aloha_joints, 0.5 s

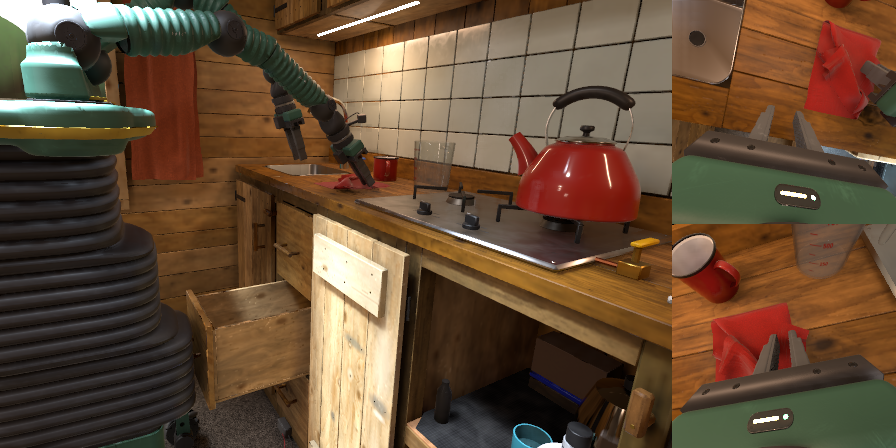R joints -17 73 -5 51 -9 19 19, 787 -31 942, 61 6 -79, 9 -100 0, 18. L joints -8 43 -3 90 3 29 9, 631 140 1002, 31 -3 -95, 8 -100 5, 34. Torso joints 736. Base. Camera 164 -1095 1117, 43 87 -25, 90 -43 4
[-0.140, 0.759, -0.050, 1.564, 0.054, 0.503, 0.157, 0.31, -0.298, 1.274, -0.083, 0.892, -0.148, 0.328, 0.337, 0.17, 0.736, 0.000, 0.000, 0.000]

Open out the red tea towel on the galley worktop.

[-0.140, 0.760, -0.050, 1.563, 0.054, 0.504, 0.157, 0.31, -0.292, 1.292, -0.076, 0.853, -0.148, 0.351, 0.329, 0.01, 0.736, 0.000, 0.000, 0.000]
